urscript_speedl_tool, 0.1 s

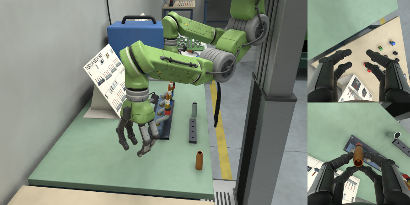R 66 473 1240, -4 100 -1, 46 1 -89, 19, tips 19 -17 146, 18 18 146, -18 5 145, -18 -5 145. L -59 451 617, -5 100 -6, 79 0 -61, 34, tips 18 25 147, 18 -25 146, -18 -25 146, -18 25 146. Base. Camera 652, -1 45 89, 100 3 0

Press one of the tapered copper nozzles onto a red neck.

speedl(in_tool([0.008, -0.004, 0.011, 0.00, 0.00, 0.00]), a=5) # right
rq_move(246) # right
set_thumb([0.000, 0.000, 0.000]) # right
set_index([0.000, 0.000, 0.000]) # right
set_middle([0.000, 0.000, 0.000]) # right
set_ring([0.000, 0.000, 0.000]) # right
speedl(in_tool([0.000, 0.000, 0.000, 0.00, 0.00, 0.00]), a=5) # left
rq_move(186) # left
set_thumb([0.000, 0.000, 0.000]) # left
set_index([0.000, 0.000, 0.000]) # left
set_middle([0.000, 0.000, 0.000]) # left
set_ring([0.000, 0.000, 0.000]) # left
set_base([0.000, 0.000, 0.00])
